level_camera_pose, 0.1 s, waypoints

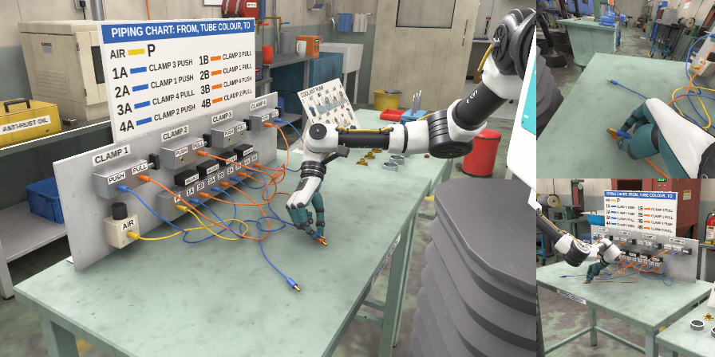R 120 506 879, 31 88 -37, -76 0 -64, 0, tips 15 36 124, 16 58 125, 6 44 72, -10 40 64, -21 39 58. Base. Camera 528, 0 38 92, 100 -1 0
R530626470531588463424500436000t500500500i500500500m500500500r500500500l500500500 B500500500

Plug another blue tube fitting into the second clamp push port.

Rt501511497i502489496m500500497r500500497l500500499
